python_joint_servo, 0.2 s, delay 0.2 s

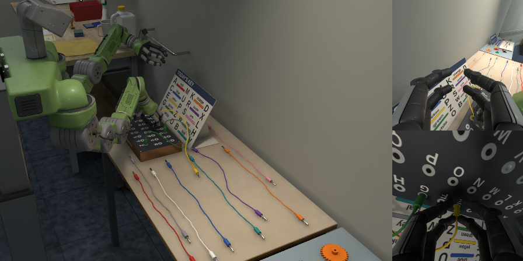R joints -53 54 2 50 18 -96 -39, 544 347 81, 41 24 -88, -51 86 -1, 13, tips 18 -15 147, 18 15 147, -18 6 147, -18 -11 147. L joints 46 41 62 9 122 -133 68, 618 417 354, 57 -74 -36, -79 -61 1, 21, tips 18 19 146, 18 -18 147, -18 -18 147, -18 19 146. Torso joints 629. Base. Camera -111 -1356 1051, 40 78 -49, 89 -45 1
right.servo_j([-0.932, 0.948, 0.040, 0.867, 0.312, -1.671, -0.683])
right.gripper.move(0.013)
right.move_thumb(0.018, -0.015, 0.147)
right.move_index(0.018, 0.015, 0.147)
right.move_middle(-0.018, 0.006, 0.147)
right.move_ring(-0.018, -0.011, 0.147)
left.servo_j([0.799, 0.724, 1.083, 0.159, 2.136, -2.323, 1.187])
left.gripper.move(0.021)
left.move_thumb(0.018, 0.019, 0.146)
left.move_index(0.018, -0.018, 0.147)
left.move_middle(-0.018, -0.018, 0.147)
left.move_ring(-0.018, 0.019, 0.146)
torso.move(0.629)
base.move(0.000, 0.000, 0.000)

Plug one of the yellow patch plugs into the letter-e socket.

right.servo_j([-0.932, 0.950, 0.041, 0.865, 0.316, -1.676, -0.683])
right.move_middle(-0.018, 0.000, 0.144)
right.move_ring(-0.018, -0.004, 0.145)
left.servo_j([0.799, 0.721, 1.087, 0.159, 2.137, -2.324, 1.187])
left.move_index(0.018, -0.019, 0.147)
left.move_middle(-0.018, -0.019, 0.146)
left.move_ring(-0.018, 0.019, 0.147)
